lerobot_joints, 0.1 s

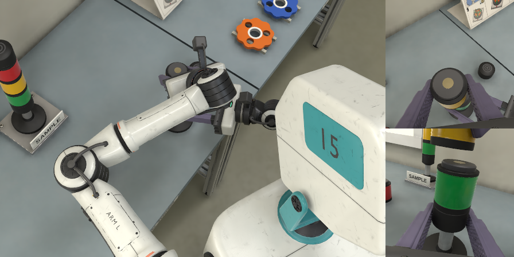R joints 8 22 -25 110 -126 34 -29, 532 -15 85, 66 72 -21, 74 -67 0, 55. L joints 85 13 -74 106 -132 101 78, 528 -10 220, 65 -4 -76, -7 -100 -1, 55. Torso joints 390. Base. Camera -37 349 1249, 37 -28 -89, -49 -87 7
{"right_j1.pos": 8.1, "right_j2.pos": 21.5, "right_j3.pos": -25.0, "right_j4.pos": 110.3, "right_j5.pos": -125.9, "right_j6.pos": 33.5, "right_j7.pos": -29.2, "right_grip.pos": 43, "left_j1.pos": 85.3, "left_j2.pos": 12.8, "left_j3.pos": -73.8, "left_j4.pos": 106.4, "left_j5.pos": -131.7, "left_j6.pos": 101.3, "left_j7.pos": 78.4, "left_grip.pos": 43, "t1.pos": 390.0, "forward.pos": 0.0, "left.pos": 0.0, "turn_left.pos": 0.0}

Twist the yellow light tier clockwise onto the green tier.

{"right_j1.pos": 8.3, "right_j2.pos": 21.5, "right_j3.pos": -24.7, "right_j4.pos": 111.0, "right_j5.pos": -126.4, "right_j6.pos": 34.3, "right_j7.pos": -28.5, "right_grip.pos": 34, "left_j1.pos": 87.4, "left_j2.pos": 10.6, "left_j3.pos": -77.4, "left_j4.pos": 103.6, "left_j5.pos": -131.1, "left_j6.pos": 99.2, "left_j7.pos": 81.9, "left_grip.pos": 33, "t1.pos": 384.7, "forward.pos": -0.2, "left.pos": 0.0, "turn_left.pos": 0.0}
